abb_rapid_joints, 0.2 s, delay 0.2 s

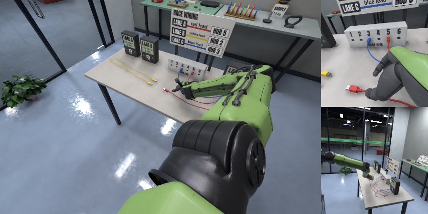R joints -40 76 89 -37 165, 387 -639 62, 65 0 -76, -3 -100 -2, 20, tips 15 22 125, 15 71 126, 6 43 74, -10 40 66. Torso joints 729. Base. Head -54 52. Camera 94 -61 678, 36 -50 -78, -81 -58 0
MoveAbsJ [-40.2,76.4,89.0,-37.5,165.3], vmax, fine, tool0;
g_MoveTo 19.8;
Set_thumb [15.2,22.4,124.7];
Set_index [14.9,71.3,125.7];
Set_middle [6.1,43.0,73.5];
Set_ring [-10.1,39.9,65.6];
Set_torso [728.8];
Set_base [0.0,0.0,0.0];
Set_head [-54.3,51.6];

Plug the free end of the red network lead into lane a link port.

MoveAbsJ [-22.2,61.9,80.8,-33.5,146.3], vmax, fine, tool0;
g_MoveTo 19.5;
Set_thumb [15.1,22.5,124.7];
Set_index [14.8,70.8,125.6];
Set_middle [6.0,43.3,73.0];
